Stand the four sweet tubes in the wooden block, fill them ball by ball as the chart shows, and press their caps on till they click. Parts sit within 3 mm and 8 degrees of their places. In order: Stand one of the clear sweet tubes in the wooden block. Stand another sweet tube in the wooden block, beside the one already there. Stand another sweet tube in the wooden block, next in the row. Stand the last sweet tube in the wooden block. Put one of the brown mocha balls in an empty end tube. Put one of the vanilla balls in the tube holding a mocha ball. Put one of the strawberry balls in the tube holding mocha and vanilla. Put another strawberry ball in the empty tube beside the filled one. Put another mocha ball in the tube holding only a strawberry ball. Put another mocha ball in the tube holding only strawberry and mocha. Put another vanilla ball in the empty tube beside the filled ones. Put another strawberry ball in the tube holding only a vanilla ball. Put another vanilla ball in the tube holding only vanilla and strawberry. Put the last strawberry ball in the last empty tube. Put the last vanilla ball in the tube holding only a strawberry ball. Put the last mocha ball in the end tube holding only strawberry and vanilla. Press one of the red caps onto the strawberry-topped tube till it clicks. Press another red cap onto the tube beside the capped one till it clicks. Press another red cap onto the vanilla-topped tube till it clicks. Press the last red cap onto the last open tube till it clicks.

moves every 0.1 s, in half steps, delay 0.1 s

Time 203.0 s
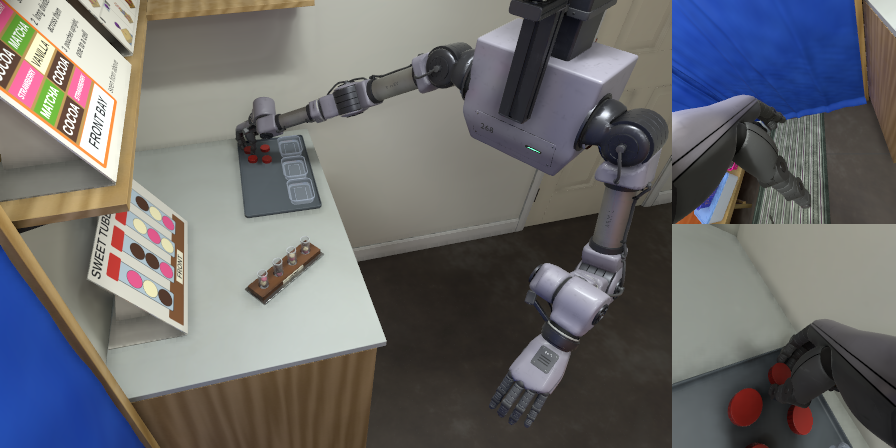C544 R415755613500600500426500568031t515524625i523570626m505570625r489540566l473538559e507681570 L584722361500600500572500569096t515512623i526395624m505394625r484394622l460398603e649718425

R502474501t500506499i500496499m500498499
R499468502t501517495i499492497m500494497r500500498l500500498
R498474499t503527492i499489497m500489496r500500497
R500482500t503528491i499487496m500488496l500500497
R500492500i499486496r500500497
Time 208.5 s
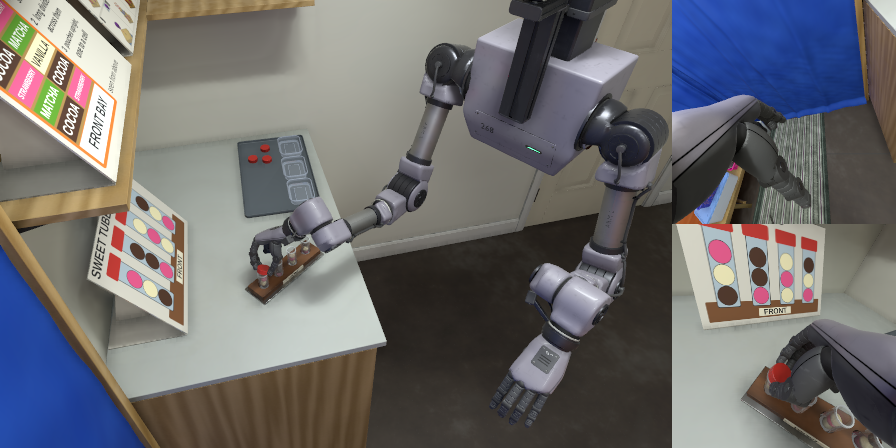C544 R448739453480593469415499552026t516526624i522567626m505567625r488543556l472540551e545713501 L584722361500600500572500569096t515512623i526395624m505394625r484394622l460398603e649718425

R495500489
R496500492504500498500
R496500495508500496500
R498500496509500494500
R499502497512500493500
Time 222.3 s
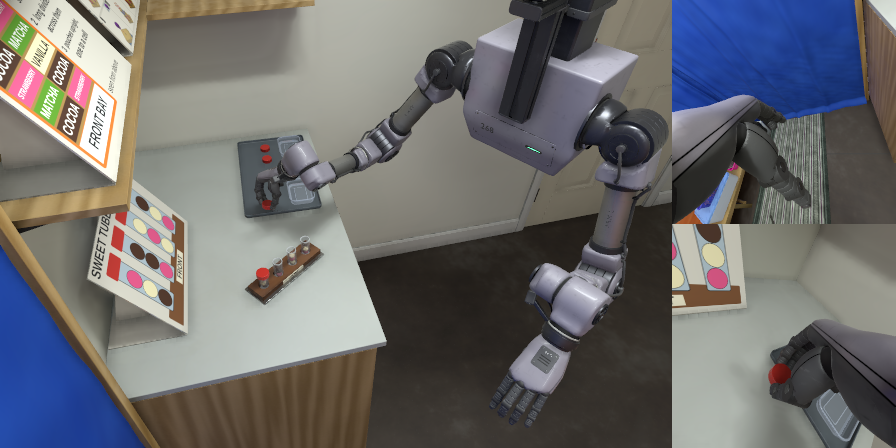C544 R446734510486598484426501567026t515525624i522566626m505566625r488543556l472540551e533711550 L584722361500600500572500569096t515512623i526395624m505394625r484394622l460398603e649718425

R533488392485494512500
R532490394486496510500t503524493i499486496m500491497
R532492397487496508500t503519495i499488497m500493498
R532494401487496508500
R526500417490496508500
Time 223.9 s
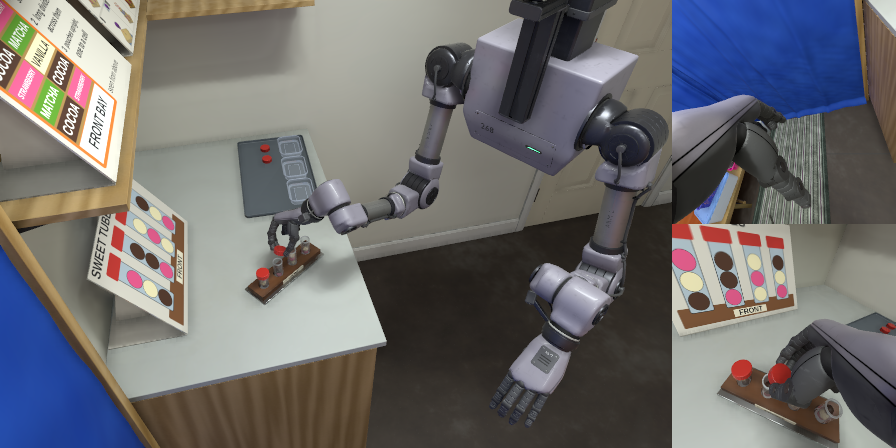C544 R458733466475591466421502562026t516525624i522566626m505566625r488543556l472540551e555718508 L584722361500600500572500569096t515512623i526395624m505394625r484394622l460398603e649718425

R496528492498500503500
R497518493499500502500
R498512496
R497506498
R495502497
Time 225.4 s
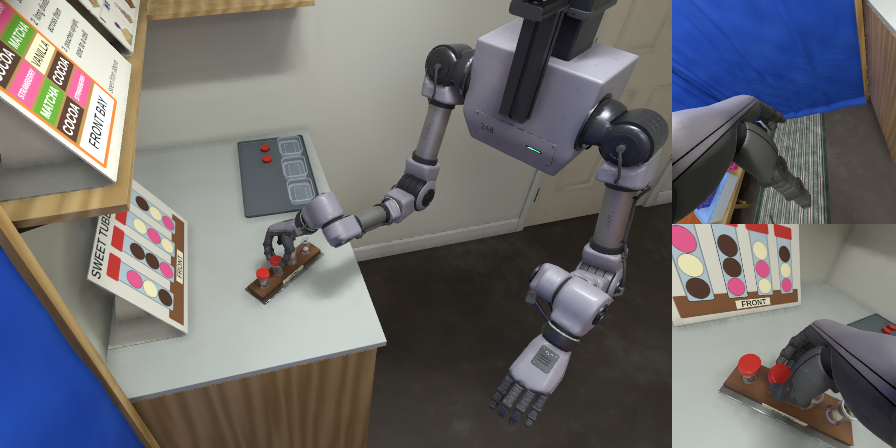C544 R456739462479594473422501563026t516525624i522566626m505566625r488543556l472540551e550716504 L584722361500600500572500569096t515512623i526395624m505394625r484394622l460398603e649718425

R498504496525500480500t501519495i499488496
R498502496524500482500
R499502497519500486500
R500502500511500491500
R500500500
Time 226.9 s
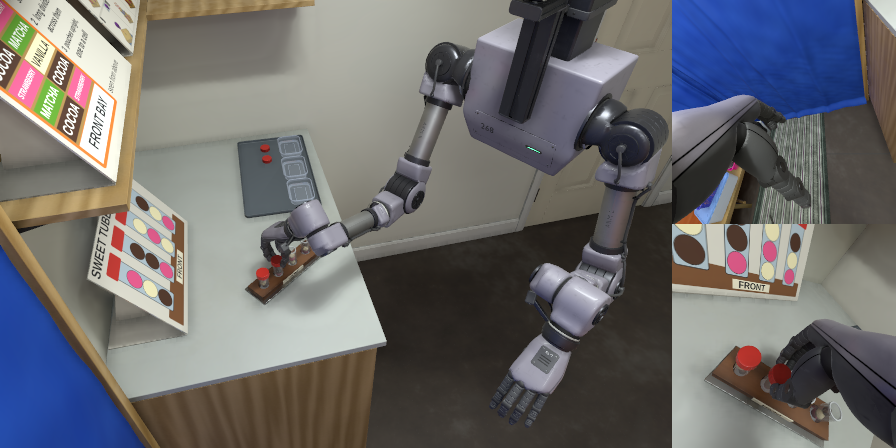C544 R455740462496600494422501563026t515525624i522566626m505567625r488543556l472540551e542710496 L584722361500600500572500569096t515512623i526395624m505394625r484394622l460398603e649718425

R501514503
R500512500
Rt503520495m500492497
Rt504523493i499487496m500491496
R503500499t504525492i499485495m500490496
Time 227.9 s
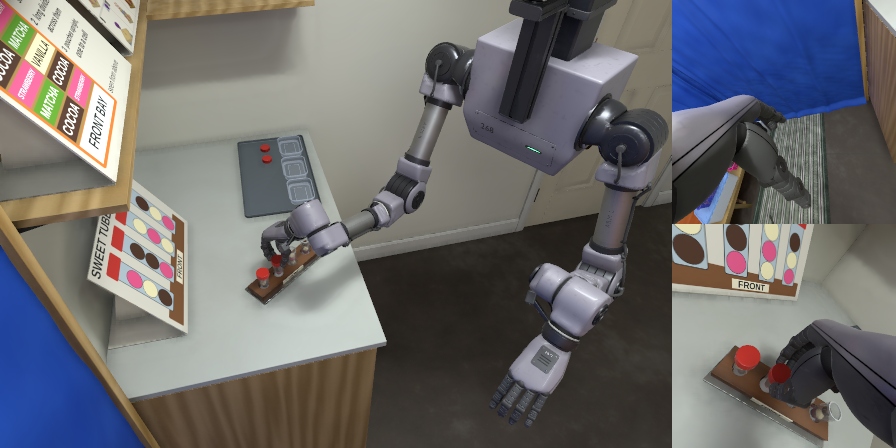C544 R456740463496600494422500563026t516525624i522566626m505566625r488543556l472540551e542711496 L584722361500600500572500569096t515512623i526395624m505394625r484394622l460398603e649718425

hold
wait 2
R501504498
R501510498
R500512500
R500508500
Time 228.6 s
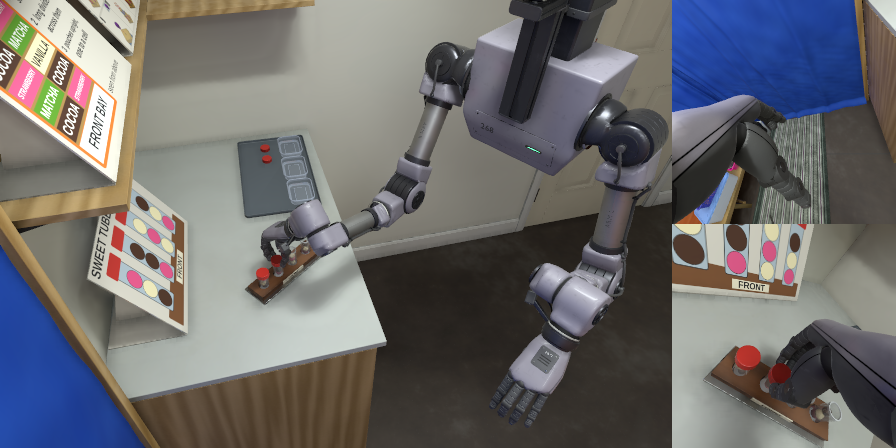C544 R456741462496600494422500563026t516525624i522566626m505566625r488543556l472540551e542710496 L584722361500600500572500569096t515512623i526395624m505394625r484394622l460398603e649718425

hold
hold
hold
Rt500509498i500494498m500496499
Rt499500500i500499500m500499500
Rt500499500i500501500m500501500
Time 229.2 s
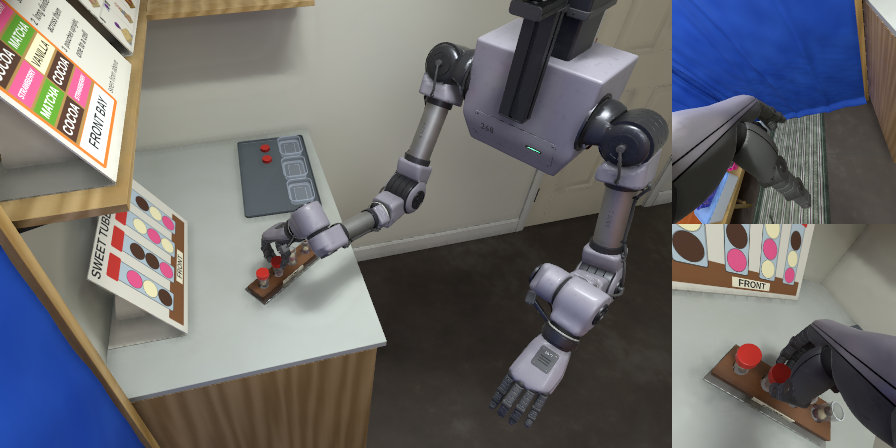C544 R456742462496600494422500563027t516525624i522566626m505566625r488543556l472540551e542711496 L584722361500600500572500569096t515512623i526395624m505394625r484394622l460398603e649718425

hold
Rt501500500i500501500m500501500
Rt501500500i500501500m500501500
Rt500496500i501505500m500505500
Rt500493500i501511499m500510500r500498504l500499504
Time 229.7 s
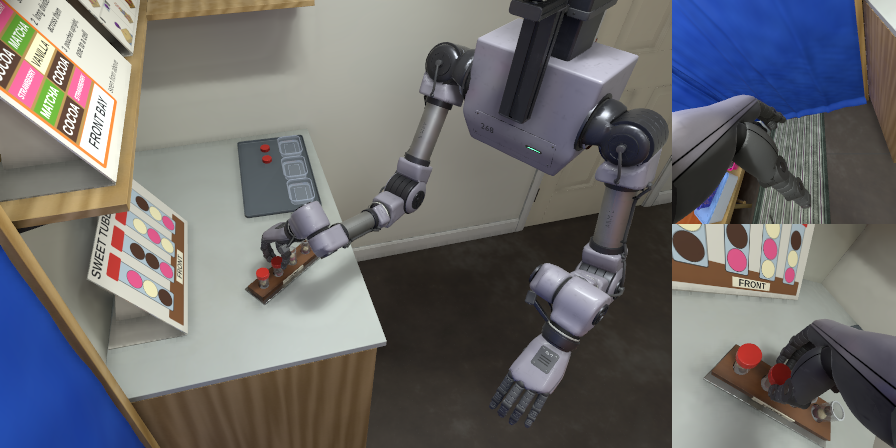C544 R456742462496600494422501563031t516522625i522568626m505568625r488543556l472540551e542711496 L584722361500600500572500569096t515512623i526395624m505394625r484394622l460398603e649718425

Rt499495500i501508499m500507500r500499505
Rt500498499i500503499m500503500r500499505l500499504
Rt500501500i500499500r500499505l500499504
Rt500501500r500499505l500499504
R500494500r500499504l500499504
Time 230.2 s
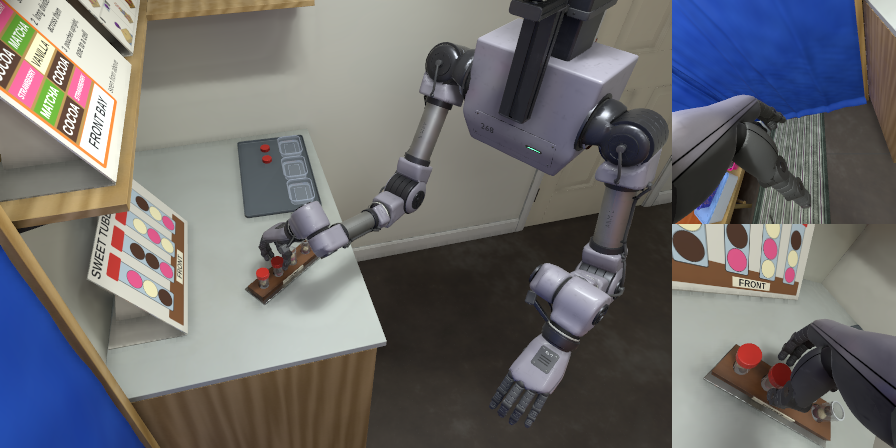C544 R456742462496600494422501563044t515517624i523576625m505576625r488542562l473539555e542711496 L584722361500600500572500569096t515512623i526395624m505394625r484394622l460398603e649718425

R499480502
R497466515500502500500r500499501
R495458537501506498500
R489464564501508498500
R485478588501510498500
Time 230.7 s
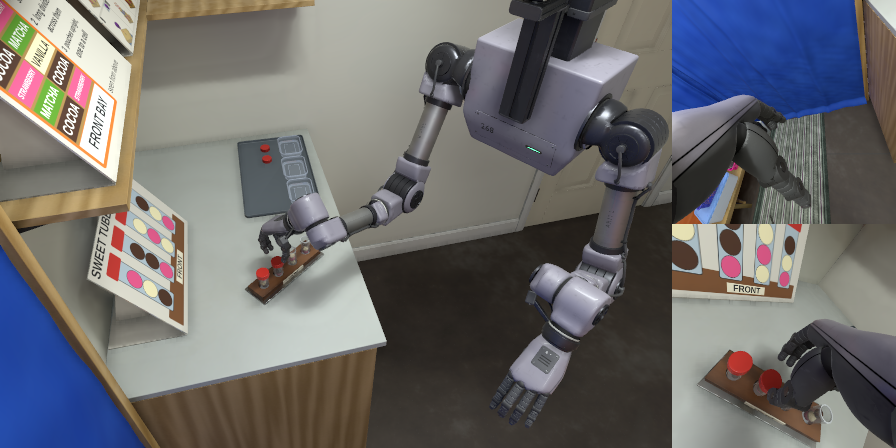C544 R455735466496600494423501564043t515518624i523576625m505576625r489540566l473538559e541711497 L584722360500600500572500569096t515512623i526395624m505394625r484394622l460398603e649718425

R481492605503512499500
R482502608503514499500
R480508607501516498500
R481510605501516498500
R480510607501516498500
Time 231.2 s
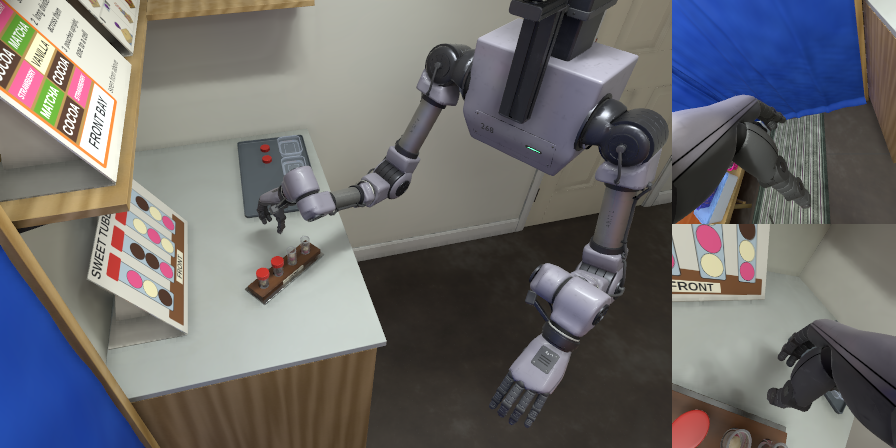C544 R451734492496600495431501573043t515518624i523576625m505576625r489540566l473538559e534714518 L584722361500600500572500569096t515512623i526395624m505394625r484394622l460398603e649718425

R482510608501516498500
R481510605503516499500
R482512608503516499500
R482512608501516498500
R480510607501516498500
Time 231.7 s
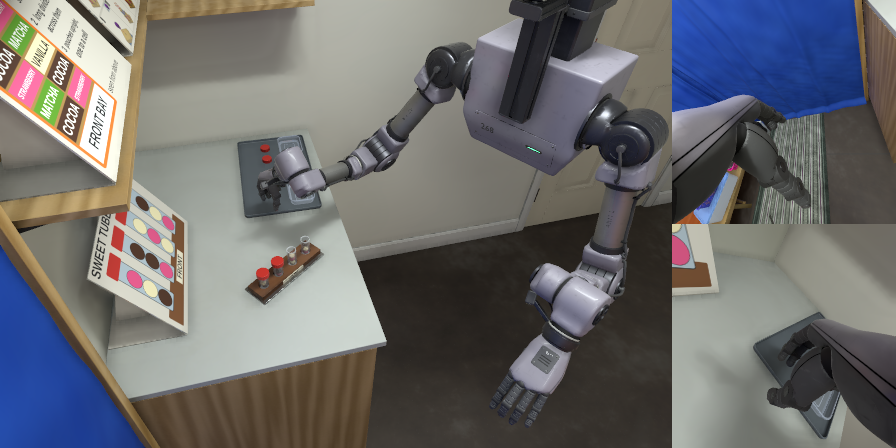C544 R446737520496600497443500582043t515518624i523576625m505576625r489540566l473538559e528710546 L584722361500600500572500569096t515512623i526395624m505394625r484394622l460398603e649718425

R480510607501518498500
R482510608502518497500
R482510608501516498500
R481510605501516498500
R482510608501516498500
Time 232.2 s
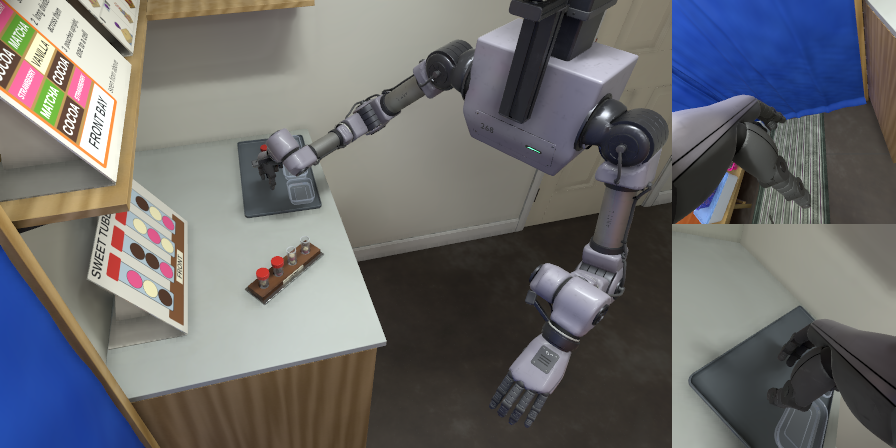C544 R441740548498600498456501590043t515518624i523576625m505576625r489540566l473538559e522695573 L584722361500600500572500569096t515512623i526395624m505394625r484394622l460398603e649718425

R481510605501516498500
R481510605501514498500
R482510608501514498500
R481510605501512498500
R483514599501512498500
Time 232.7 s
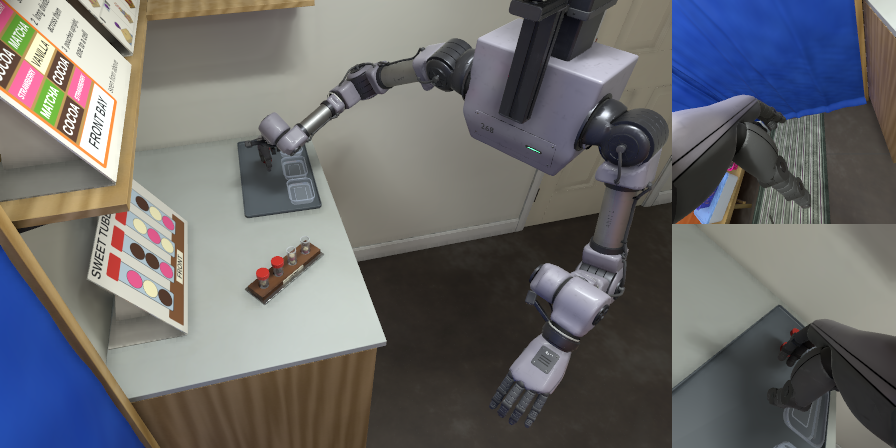C544 R437743576499600499469500595043t515518624i523576625m505576625r489540566l473538559e518674588 L584722361500600500572500569096t515512623i526395624m505394625r484394622l460398603e649718425

R486516587500510500500
R488518569500508500500
R492518548
R496518524
R500512512502500501500
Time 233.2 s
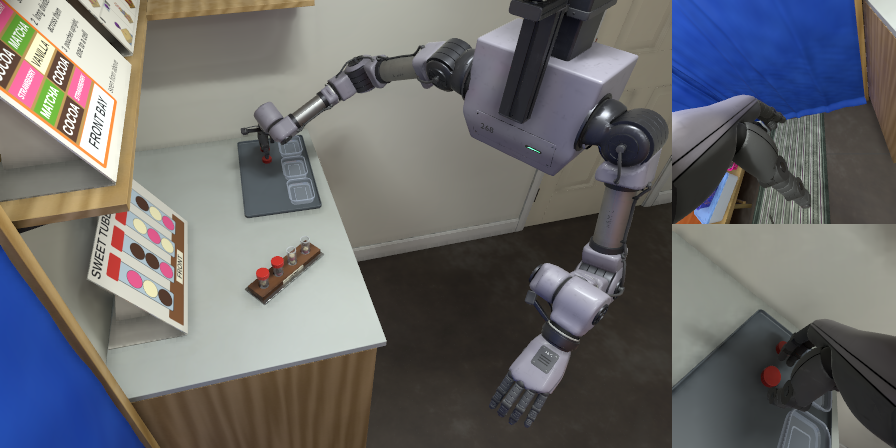C544 R433747597501600499476501597043t515518624i523576625m505576625r489540566l473538559e517671589 L584722361500600500572500569096t515512623i526395624m505394625r484394622l460398603e649718425

R501506503
R500504500
hold
hold
hold
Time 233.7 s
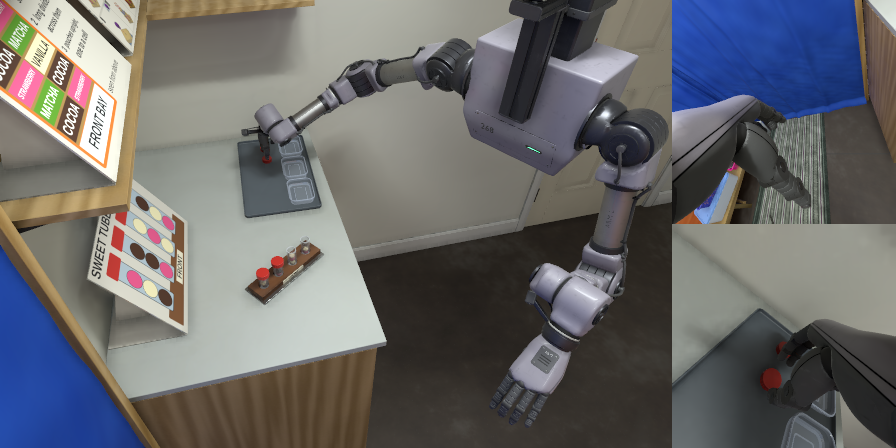C544 R433749598500600499476501597043t515518624i523576625m505576625r489540566l473538559e517674588 L584722361500600500572500569096t515512623i526395624m505394625r484394622l460398603e649718425

R499508502
R500516500
R500526500
R500528500
R501526498
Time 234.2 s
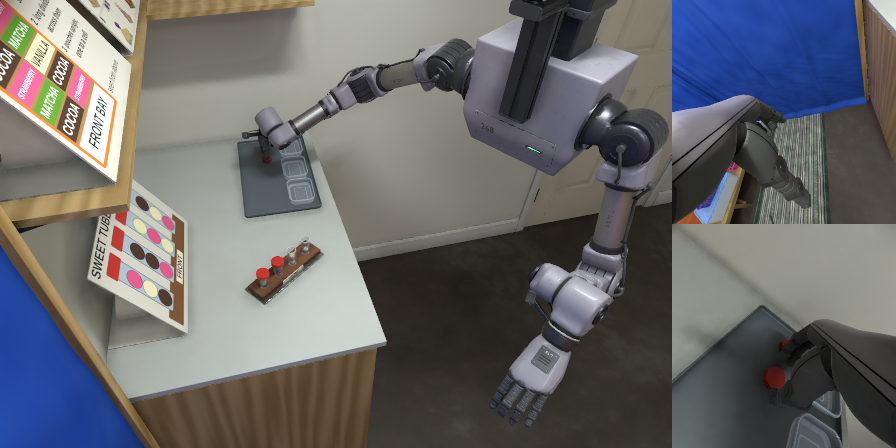C544 R433752599500600499476501597043t515518624i523576625m505576625r489540566l473538559e518678586 L584722361500600500572500569096t515512623i526395624m505394625r484394622l460398603e649718425

R501518498
hold
hold
hold
Rt500504500i500497500m500497500
Rt500505500i500495500m500495500
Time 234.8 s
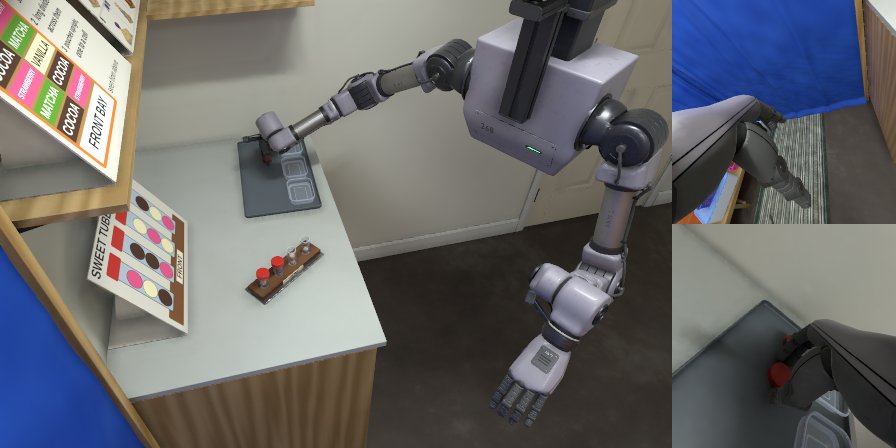C544 R433755598500600500476500597043t515518624i523576625m505576625r489540566l473538559e518682583 L584722361500600500572500569096t515512623i526395624m505394625r484394622l460398603e649718425

hold
Rt500504500i500495500m500495500
Rt500504500i500495500m500495500
Rt500504500i500495500m500495500
Rt499500500i500499500m500495500
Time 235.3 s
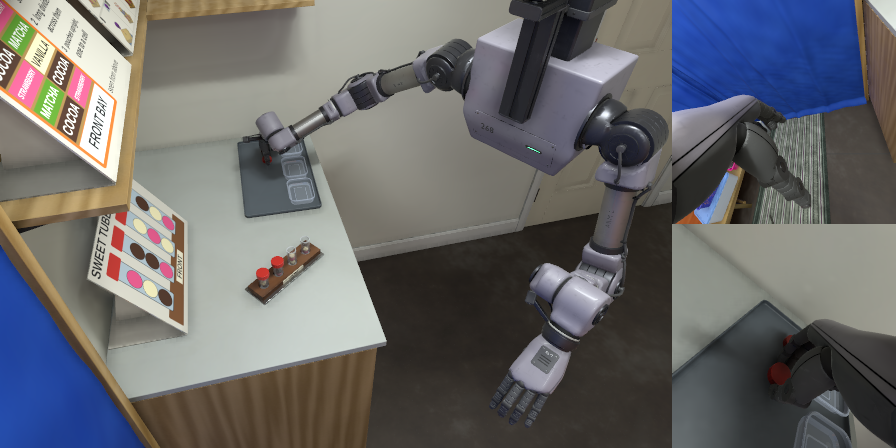C544 R433755598500600500476500597031t515523625i522569625m505569625r489540566l473538559e518682583 L584722361500600500572500569096t515512623i526395624m505394625r484394622l460398603e649718425

Rt500506498i500497499m500498499
R500502500t501517496i499493498m500495498r500500498l500500498
Rt502525493i499489497m500492496r500500497
Rt502518495i499491498m500493497r500500497l500500497
Rt502518495i499490497m500492497r500500497
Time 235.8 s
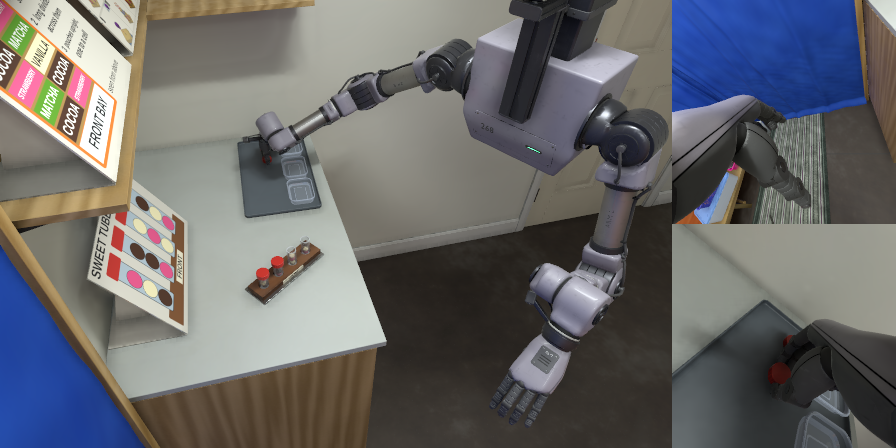C544 R433756598500600500476500597027t515526624i522568625m505567625r489540564l473538558e518682583 L584722361500600500572500569096t515512623i526395624m505394625r484394622l460398603e649718425

R500496500m500491497r500500497l500500498
R500488500t502518495i499489497r500500497l500500498
R499478502t502519495r500500497l500500498
R499472502t503520494r500501497l500501498
R500472500m500491497l500501498
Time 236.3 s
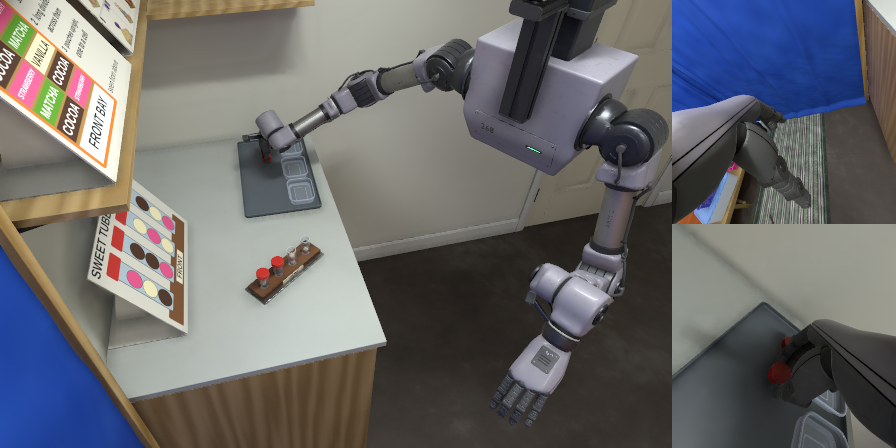C544 R433753598500600500476500597026t515526624i522568625m505567625r489540560l473538555e518680585 L584722361500600500572500569096t515512623i526395624m505394625r484394622l460398603e649718425

R500478500t503521494i499489497r500501498l500501498
R500488500i499488497m500490497r500501498l500501498
R500494500t502522494l500501498
Rt502522493m500490496r500501499
Rt502523493i499487497r500501500
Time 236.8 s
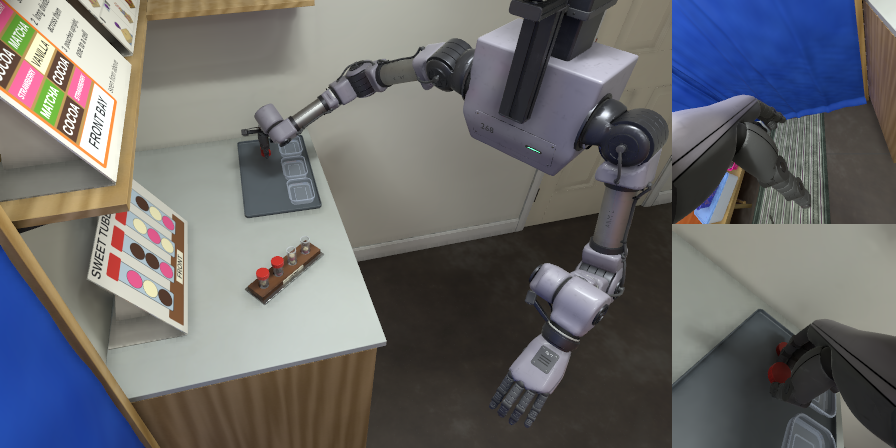C544 R433749599500600500476500597026t515526624i522568625m505567625r488542556l472540552e517674588 L584722361500600500572500569096t515512623i526395624m505394625r484394622l460398603e649718425

hold
R501494496t503524492i499487496m500489496r500501500
R504486486
R508478467501496503500i499486496
R512476438499490504500
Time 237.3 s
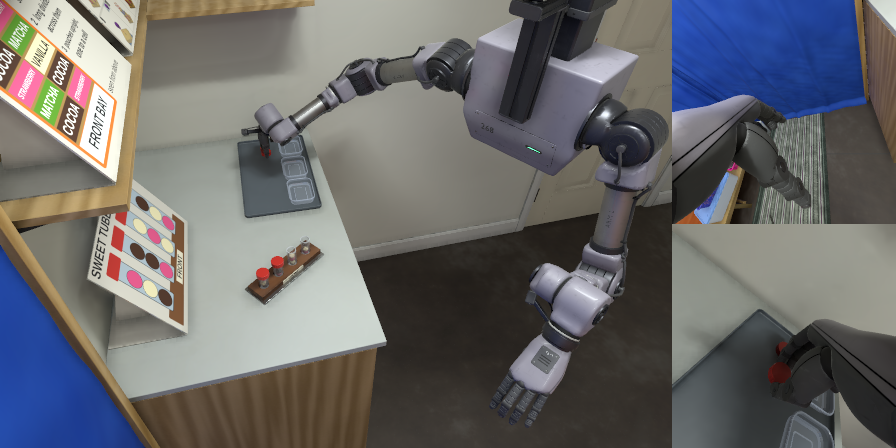C544 R433747597500600500476500597026t515526624i522568625m505567625r488543556l472540551e517672589 L584722361500600500572500569096t515512623i526395624m505394625r484394622l460398603e649718425

R516478414498484506500
R514482399496480507500
R512484388496478507500
R508488383494476508500
R508488383494476508500
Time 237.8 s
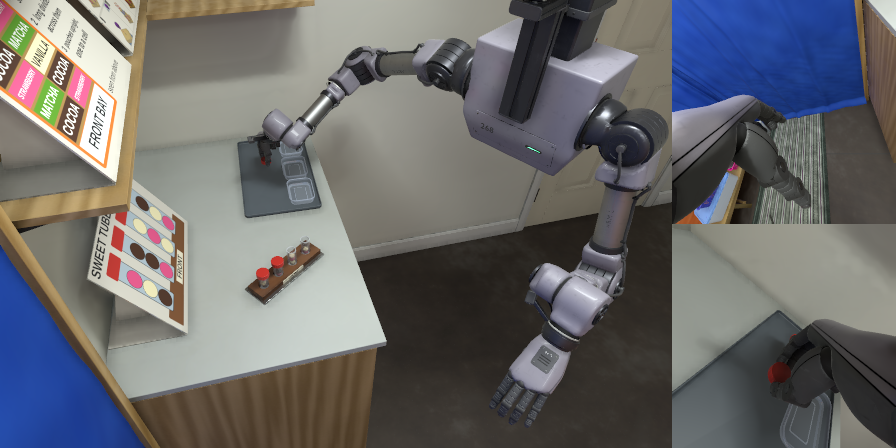C544 R436742575494600498463499593026t515526624i522568625m505567625r488543556l472540551e517667592 L584722361500600500572500569096t515512623i526395624m505394625r484394622l460398603e649718425

R508488386493474510500
R509488384493474510500
R513490389493474510500
R520488386493472510500
R528488389492472509500
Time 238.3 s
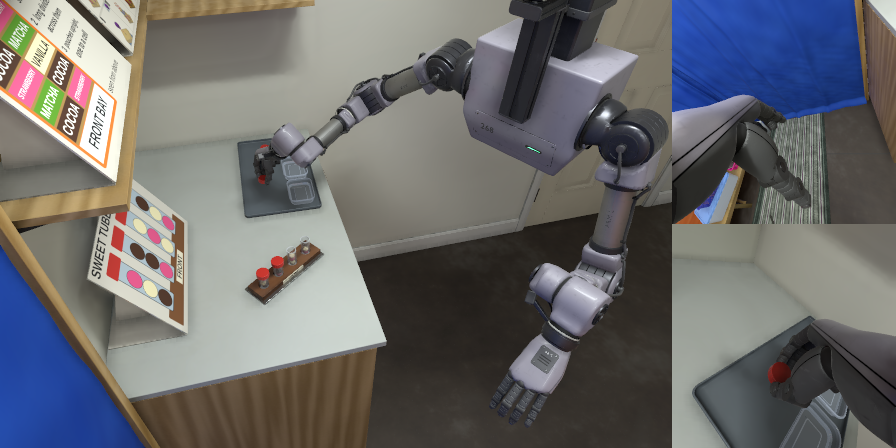C544 R438738545487599491443500582026t515526624i522568625m505567625r488543556l472540551e524689581 L584722361500600500572500569096t515512623i526395624m505394625r484394622l460398603e649718425

R535488392492472509500
R542488396492472509500
R548488398490472508500
R553488398490474508500
R553488401490476508500
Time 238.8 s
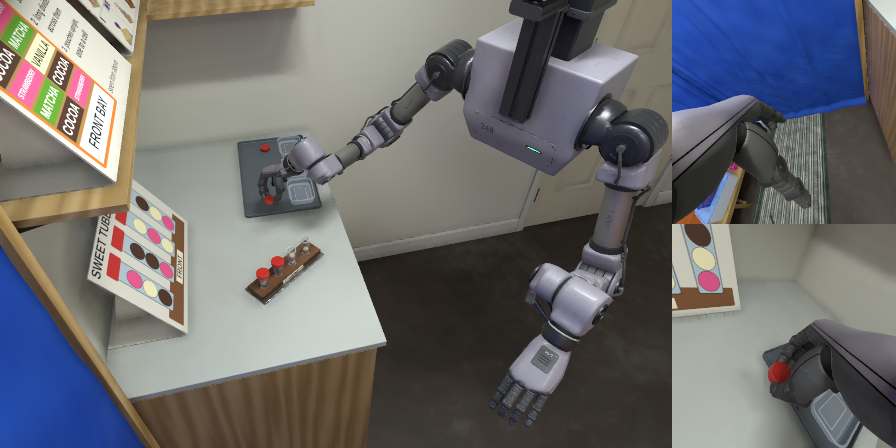C544 R448735517483596480424500565026t515526624i522568625m505567625r488543556l472540551e535707564 L584722361500600500572500569096t515512623i526395624m505394625r484394622l460398603e649718425

R555488402489476505500
R554490404489476505500
R548492405492478504500
R539496411493482503500
R531500424493486503500
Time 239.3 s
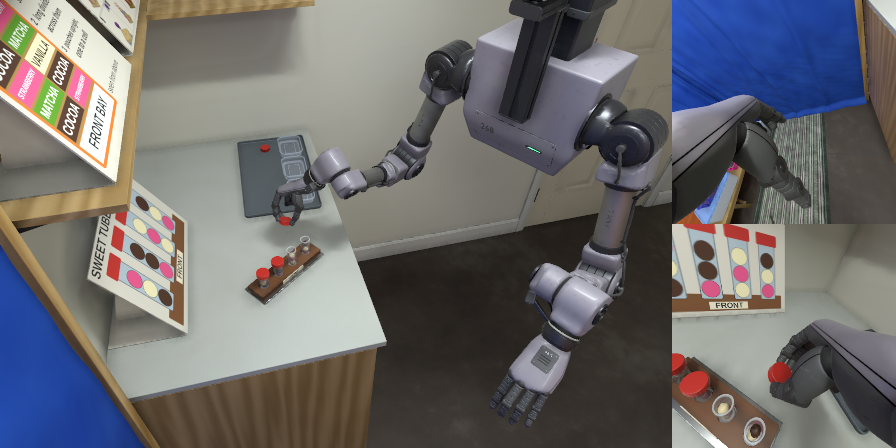C544 R462732490483594469412499547026t515526624i522568625m505567625r488543556l472540551e552719540 L584722361500600500572500569096t515512623i526395624m505394625r484394622l460398603e649718425

R519506446496492502500
R512510467497496501500
R505510482
R501508496
R500504500
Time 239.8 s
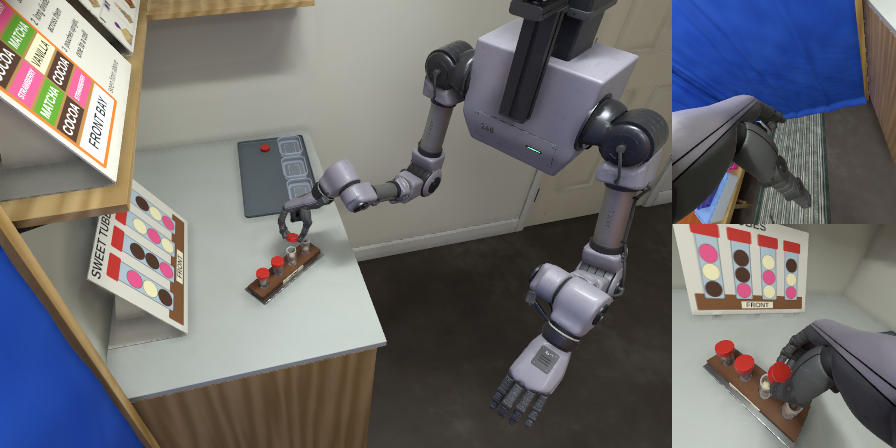C544 R466733477484592465409500541026t515526624i522568625m505567625r488543556l472540551e560721526 L584722361500600500572500569096t515512623i526395624m505394625r484394622l460398603e649718425

hold
hold
R501514496497500501500
R498526492496500502500
R498526492
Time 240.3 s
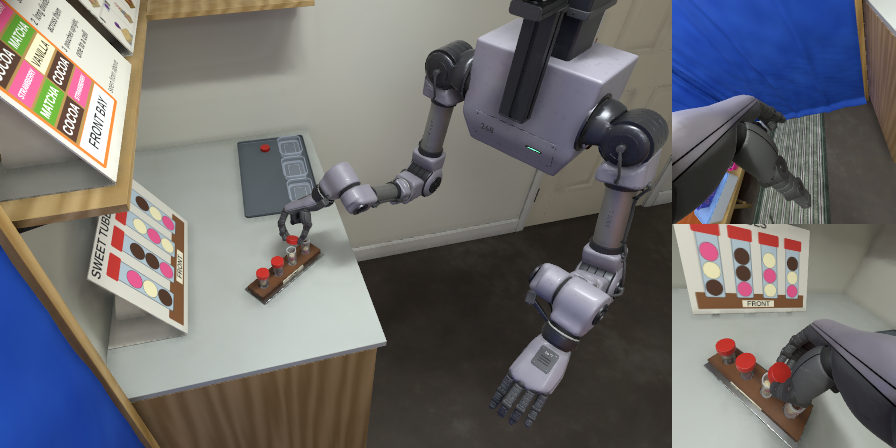C544 R466735476484592464409500541026t515526624i522568625m505567625r488543556l472540551e560721526 L584722361500600500572500569096t515512623i526395624m505394625r484394622l460398603e649718425

R497518493
R498510496
R499506497
R498504496
R496502492
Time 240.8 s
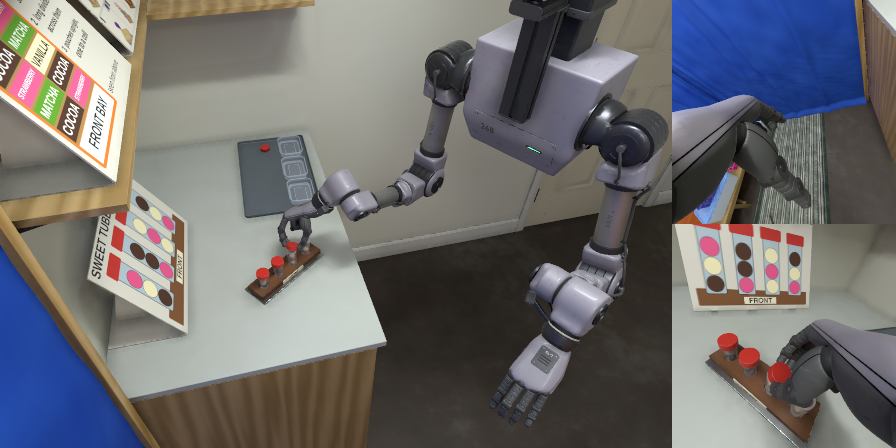C544 R466739475483591463409500541026t515526624i522568625m505567625r488543556l472540551e562721526 L584722361500600500572500569096t515512623i526395624m505394625r484394622l460398603e649718425

R495498489
R495498489
R497502493504500498500
R499502494507500497500
R501500496511500495500
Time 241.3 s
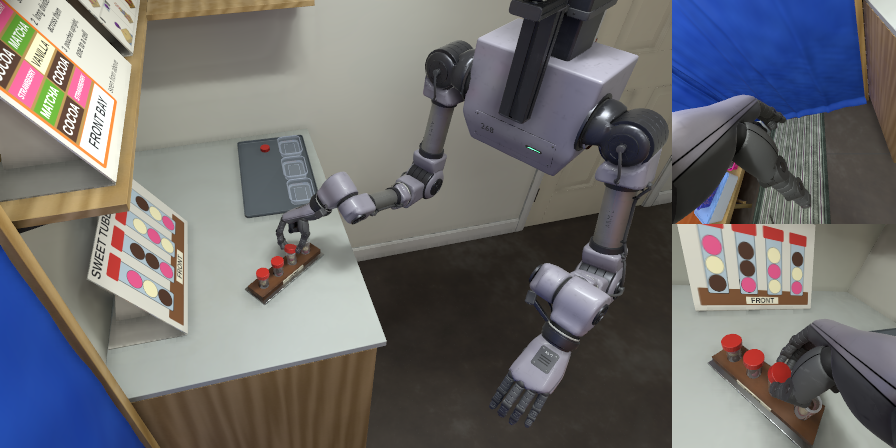C544 R465739473484592465409500541026t515526624i522568625m505567625r488543556l472540551e561721523 L584722361500600500572500569096t515512623i526395624m505394625r484394622l460398603e649718425

R499502497513500494500
R498502496517500492500
R498502496520500492500
R498502496525500490500
R498502496529500488500
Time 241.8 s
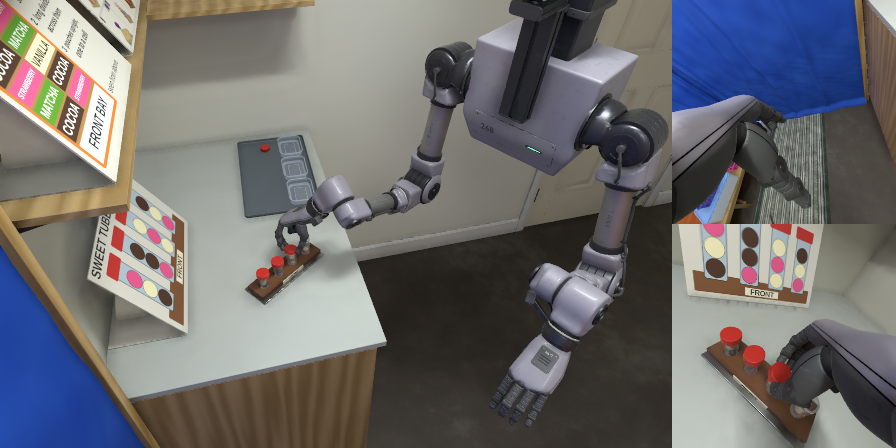C544 R465740473490597479409499541026t516526624i522568625m505567625r488543556l472540551e558720516 L584722361500600500572500569096t515512623i526395624m505394625r484394622l460398603e649718425

R498502496527500489500
R499502497521500490500
R500502500514500493500
hold
R500500500
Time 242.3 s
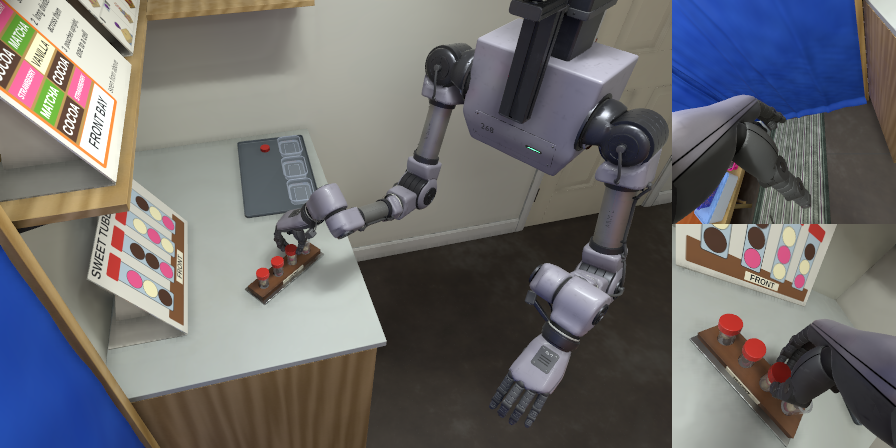C544 R465740473499600497409500541026t516526624i522568625m505567625r488543556l472540551e553717508 L584722361500600500572500569096t515512623i526395624m505394625r484394622l460398603e649718425

hold
hold
hold
hold
hold
hold
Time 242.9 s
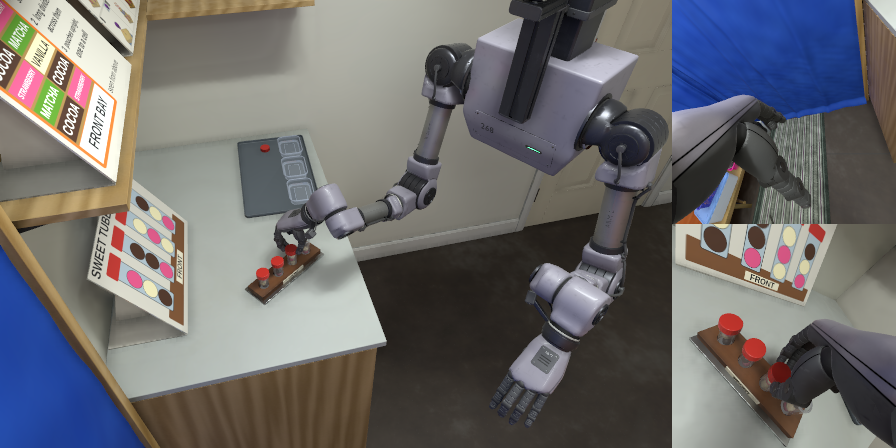C544 R465740473498600497409500541026t516526624i522568625m505567625r488543556l472540551e553717508 L584722361500600500572500569096t515512623i526395624m505394625r484394622l460398603e649718425

hold
R502506501
R501512503
R501514503
R500512500
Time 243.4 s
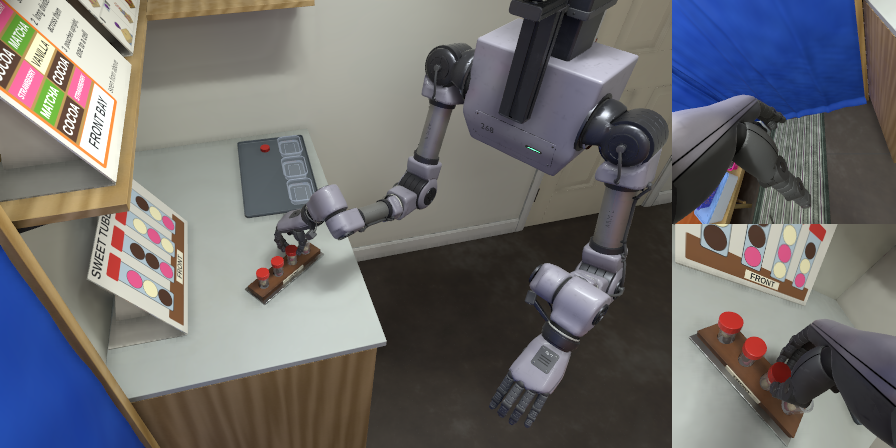C544 R465742473498600497409500541026t516526624i522568625m505567625r488543556l472540551e553717508 L584722361500600500572500569096t515512623i526395624m505394625r484394622l460398603e649718425

hold
hold
R504502501
R504496501
R502492501t501524493
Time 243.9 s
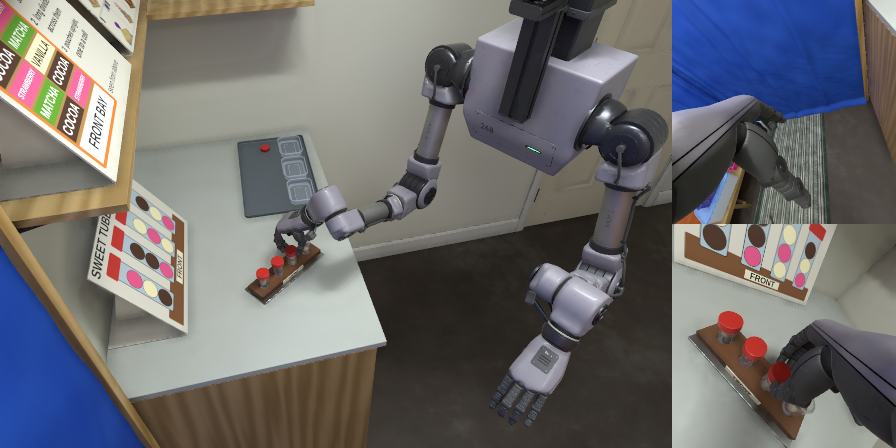C544 R465742473498600497409499541026t516526624i522568625m505567625r488543556l472540551e553717508 L584722361500600500572500569096t515512623i526395624m505394625r484394622l460398603e649718425

R500488500
R498490499
R501494498
hold
Rt504524492
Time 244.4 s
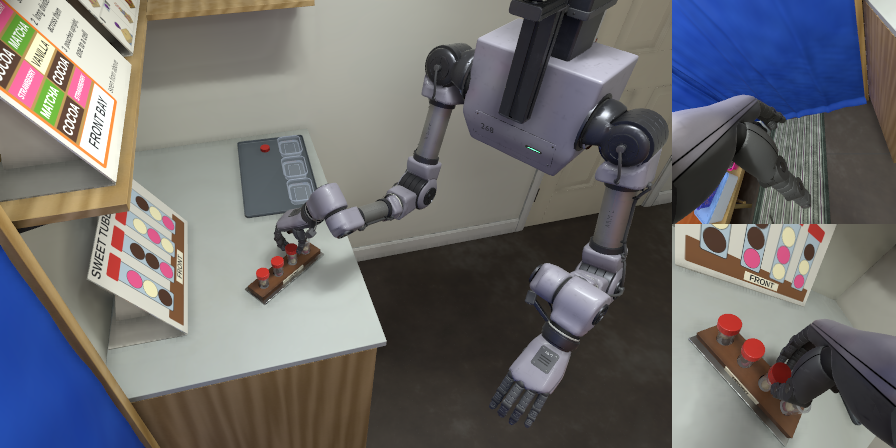C544 R465740473498600497409499541026t514526624i522567625m505567625r488543556l472540551e553717508 L584722361500600500572500569096t515512623i526395624m505394625r484394622l460398603e649718425

hold
hold
R500506500
R500512500
R500512500
